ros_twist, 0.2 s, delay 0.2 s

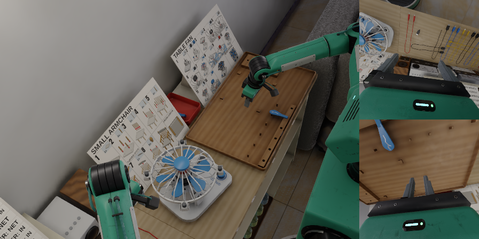R 505 -430 122, 18 -1 -98, 11 99 1, 24. L 537 334 429, 0 0 -100, 0 100 0, 110. Base. Camera 140 598 1322, 37 -53 -76, -87 -47 -10

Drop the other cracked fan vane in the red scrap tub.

right_twist: {linear: {x: -0.204, y: -0.080, z: -0.024}, angular: {x: 0.05, y: 0.21, z: -0.07}}
right_gripper: {position: 0.024}
left_twist: {linear: {x: 0.000, y: 0.000, z: 0.000}, angular: {x: 0.00, y: 0.00, z: 0.00}}
left_gripper: {position: 0.110}
cmd_vel: {linear: {x: 0.000, y: 0.000}, angular: {z: 0.00}}
